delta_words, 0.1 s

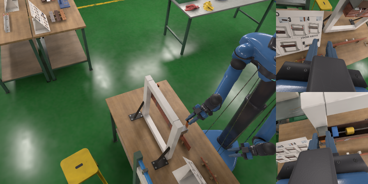R 371 1177 728, -67 68 -30, -40 1 92, 21. L 636 1275 553, -83 55 10, 1 -17 99, 25. Base. Camera 2521, 2 77 64, 100 -3 0

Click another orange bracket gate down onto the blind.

R left 2 down 3 near 1 close 21 L right 0 B500500500
